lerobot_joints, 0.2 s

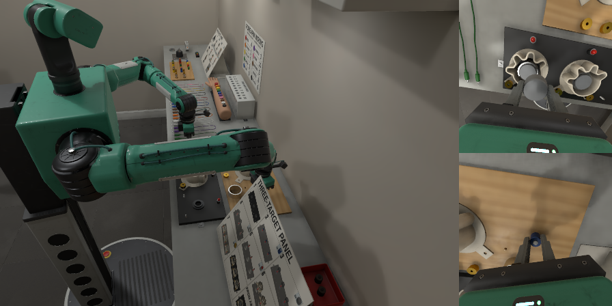R joints 97 13 -136 78 -70 49 -134, 646 -106 23, -1 0 -100, 15 -99 0, 22. L joints 67 58 -86 128 71 -86 61, 430 239 102, 0 0 -100, -15 -99 0, 49. Torso joints 690. Base. Camera 215 -825 900, 29 73 -62, 94 -34 3
{"right_j1.pos": 97.0, "right_j2.pos": 13.2, "right_j3.pos": -135.7, "right_j4.pos": 77.9, "right_j5.pos": -69.9, "right_j6.pos": 49.5, "right_j7.pos": -134.5, "right_grip.pos": 20, "left_j1.pos": 67.1, "left_j2.pos": 57.7, "left_j3.pos": -85.8, "left_j4.pos": 127.7, "left_j5.pos": 70.8, "left_j6.pos": -85.5, "left_j7.pos": 61.5, "left_grip.pos": 44, "t1.pos": 690.0, "forward.pos": 0.0, "left.pos": 0.0, "turn_left.pos": 0.0}

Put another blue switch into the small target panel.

{"right_j1.pos": 97.2, "right_j2.pos": 13.7, "right_j3.pos": -135.0, "right_j4.pos": 78.3, "right_j5.pos": -70.4, "right_j6.pos": 50.2, "right_j7.pos": -134.3, "right_grip.pos": 0, "left_j1.pos": 67.3, "left_j2.pos": 57.8, "left_j3.pos": -85.7, "left_j4.pos": 127.8, "left_j5.pos": 71.0, "left_j6.pos": -85.7, "left_j7.pos": 61.5, "left_grip.pos": 36, "t1.pos": 688.6, "forward.pos": 0.0, "left.pos": 0.0, "turn_left.pos": 0.0}
